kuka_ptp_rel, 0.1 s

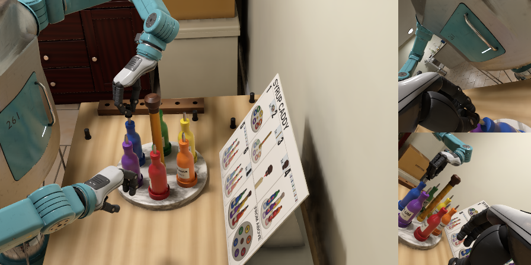R joints 78 71 -85 124 107 -25 -32, 422 -148 193, 16 38 -91, 38 83 41, 30, tips 15 24 124, 24 69 125, 6 69 125. L joints 92 60 -90 118 129 -63 -75, 340 144 202, -1 -21 -98, 49 85 -19, 5, tips 15 -37 124, 24 -57 125, 6 -57 125. Torso joints 325. Base. Camera 789 -874 1026, -20 74 -64, 97 23 -4

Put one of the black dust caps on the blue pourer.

L: PTP_REL {A1 -0.24, A2 -0.02, A3 -0.08, A4 -0.02, A5 -0.18, A6 0.15, A7 -0.14}
L: GRIP(0.0)
